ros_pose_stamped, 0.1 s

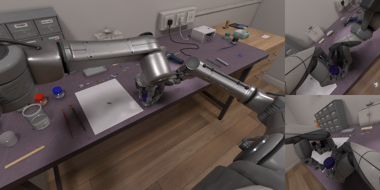R 508 -310 772, -31 76 -57, 93 38 0, 33, tips 14 24 134, 25 72 135, 5 74 135, -11 47 60. L 504 -306 796, 0 0 -100, -98 22 0, 19, tips 15 -27 134, 16 -76 136, 7 -48 68, -11 -47 60. Camera 124 -48 1229, 62 -39 -68, -53 -85 0
right_pose: {position: {x: 0.5081, y: -0.3095, z: 0.7725}, orientation: {x: -0.494, y: -0.736, z: -0.257, w: 0.384}}
right_gripper: {position: 0.0330}
right_thumb: {thumb_x: 0.0142, thumb_y: 0.0238, thumb_z: 0.1340}
right_index: {index_x: 0.0254, index_y: 0.0723, index_z: 0.1353}
right_middle: {middle_x: 0.0054, middle_y: 0.0737, middle_z: 0.1350}
right_ring: {ring_x: -0.0107, ring_y: 0.0470, ring_z: 0.0602}
left_pose: {position: {x: 0.5040, y: -0.3065, z: 0.7964}, orientation: {x: -0.626, y: 0.780, z: -0.002, w: 0.001}}
left_gripper: {position: 0.0194}
left_thumb: {thumb_x: 0.0147, thumb_y: -0.0266, thumb_z: 0.1337}
left_index: {index_x: 0.0162, index_y: -0.0761, index_z: 0.1359}
left_middle: {middle_x: 0.0069, middle_y: -0.0483, middle_z: 0.0679}
left_ring: {ring_x: -0.0109, ring_y: -0.0466, ring_z: 0.0604}

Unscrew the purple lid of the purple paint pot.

right_pose: {position: {x: 0.5083, y: -0.3108, z: 0.7708}, orientation: {x: -0.496, y: -0.736, z: -0.259, w: 0.382}}
right_gripper: {position: 0.0180}
right_thumb: {thumb_x: 0.0232, thumb_y: 0.0647, thumb_z: 0.1190}
right_index: {index_x: 0.0228, index_y: 0.0538, index_z: 0.1299}
right_middle: {middle_x: 0.0062, middle_y: 0.0514, middle_z: 0.1244}
left_pose: {position: {x: 0.5051, y: -0.3051, z: 0.7953}, orientation: {x: -0.608, y: 0.794, z: -0.001, w: 0.001}}
left_gripper: {position: 0.0244}
left_thumb: {thumb_x: 0.0137, thumb_y: -0.0216, thumb_z: 0.1337}
left_index: {index_x: 0.0152, index_y: -0.0811, index_z: 0.1359}
left_middle: {middle_x: 0.0069, middle_y: -0.0478, middle_z: 0.0683}
left_ring: {ring_x: -0.0109, ring_y: -0.0456, ring_z: 0.0614}
